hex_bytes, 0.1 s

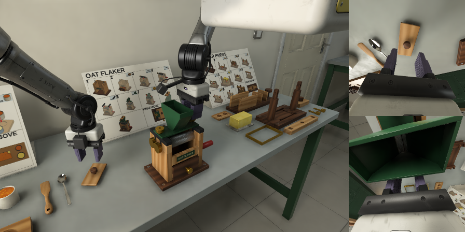R 54 297 609, 0 100 0, -55 0 83, 32. L -269 414 543, 0 100 0, 100 0 -3, 44. Base. Camera 1349, 0 45 89, 100 1 0

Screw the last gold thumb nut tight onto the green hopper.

804802812800800800A9B80080080080080080087B800800800
